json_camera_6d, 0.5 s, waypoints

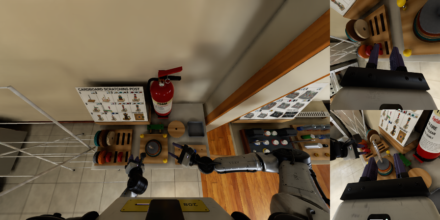R 43 212 593, -86 -30 41, 44 -83 33, 42. L -195 304 682, -37 -29 88, 72 51 47, 30. Base. Head 0 69. Camera 912, 0 -36 -93
{"right": {"position": [0.043, 0.212, 0.593], "rotation": [-0.249, -0.464, -0.850, 0.443, -0.835, 0.326], "gripper": 0.042}, "left": {"position": [-0.195, 0.304, 0.682], "rotation": [0.583, -0.812, -0.019, 0.723, 0.508, 0.468], "gripper": 0.030}, "base": [0.000, 0.000, 0.000], "head": [0.001, 1.201]}

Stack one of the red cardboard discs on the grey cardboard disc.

{"right": {"position": [0.044, 0.212, 0.593], "rotation": [-0.249, -0.464, -0.850, 0.444, -0.835, 0.326], "gripper": 0.042}, "left": {"position": [-0.262, 0.295, 0.685], "rotation": [0.204, -0.961, 0.189, 0.961, 0.233, 0.149], "gripper": 0.030}, "base": [0.000, 0.000, 0.000], "head": [0.002, 1.201]}
